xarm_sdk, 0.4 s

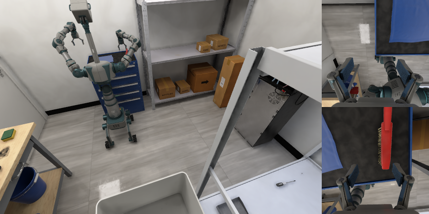R 531 -282 1106, 20 -1 -98, -6 -100 0, 79. L 500 236 1229, 0 0 -100, 0 -100 0, 96. Base. Camera -1534 -319 1785, 73 -16 -67, -25 -97 -3
right.set_servo_cartesian([530.8, -281.8, 1106.5, 180.0, -11.8, -3.7])
right.set_gripper_position(699)
left.set_servo_cartesian([500.0, 235.7, 1228.9, 180.0, 0.1, 0.1])
left.set_gripper_position(850)
base.move(0.0, 0.0, 0.0)

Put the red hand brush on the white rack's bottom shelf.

right.set_servo_cartesian([567.4, -322.8, 1075.3, 180.1, -16.3, -5.0])
right.set_gripper_position(671)
left.set_servo_cartesian([499.7, 234.9, 1229.5, 180.0, 0.1, 0.1])
